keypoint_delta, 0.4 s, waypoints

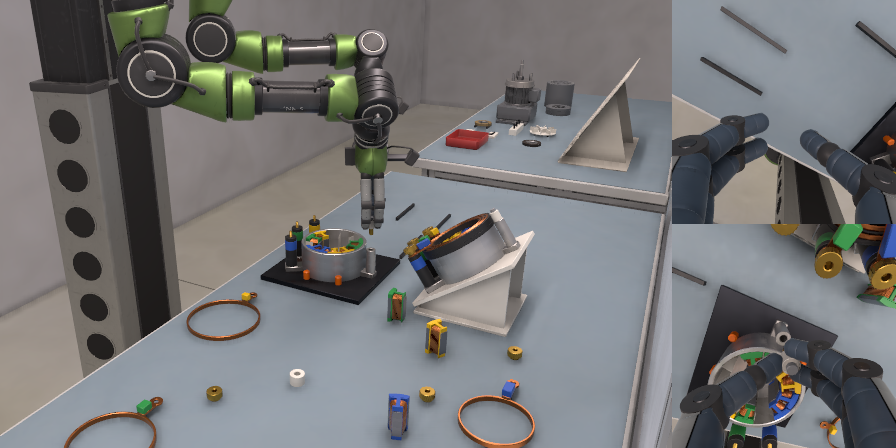R 64 440 1085, 2 99 -10, 3 -10 -99, 1, tips 0 -8 144, 12 9 146, -12 11 147. L 73 414 1381, 0 100 0, -2 0 -100, 26, tips 0 22 146, 12 -21 147, -12 -21 147. Base. Camera 1365, 0 38 92, 100 0 0

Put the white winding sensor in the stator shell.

R502512499499500497499501506t500515493i500486494m500486494 L500500500501500505500500496t500500500i500500500m500500501 B500500500
